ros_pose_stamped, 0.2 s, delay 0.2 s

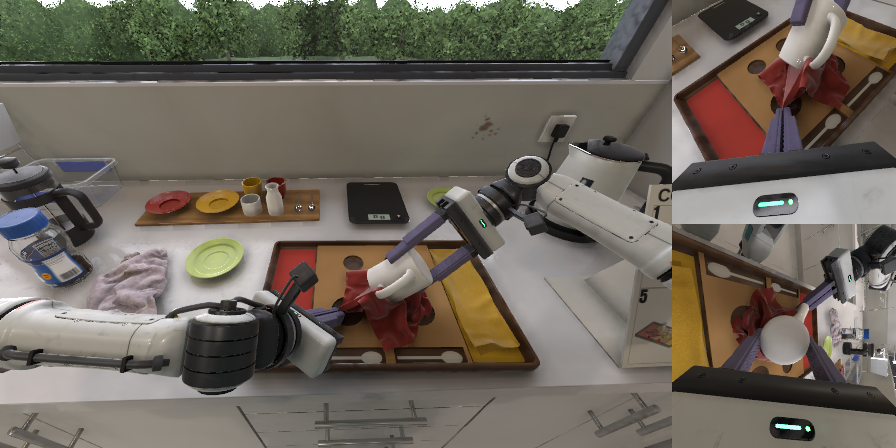R 475 -154 86, -23 76 -61, 24 65 72, 76. L 421 -16 30, 54 -44 -71, -63 -78 0, 2. Base. Head -3 39. Camera 154 -3 464, 78 -4 -63, -5 -100 0
right_pose: {position: {x: 0.4753, y: -0.1544, z: 0.0857}, orientation: {x: -0.061, y: -0.895, z: -0.414, w: 0.155}}
right_gripper: {position: 0.0756}
left_pose: {position: {x: 0.4212, y: -0.0161, z: 0.0302}, orientation: {x: 0.872, y: -0.311, z: 0.356, w: 0.126}}
left_gripper: {position: 0.0022}
base: {forward: 0.0000, left: 0.0000, turn_left: 0.000}
head: {pan: -0.053, tilt: 0.680}

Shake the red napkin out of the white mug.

right_pose: {position: {x: 0.4794, y: -0.1635, z: 0.0851}, orientation: {x: -0.063, y: -0.900, z: -0.404, w: 0.154}}
right_gripper: {position: 0.0667}
left_pose: {position: {x: 0.4301, y: -0.0299, z: 0.0212}, orientation: {x: 0.878, y: -0.306, z: 0.348, w: 0.121}}
left_gripper: {position: 0.0000}
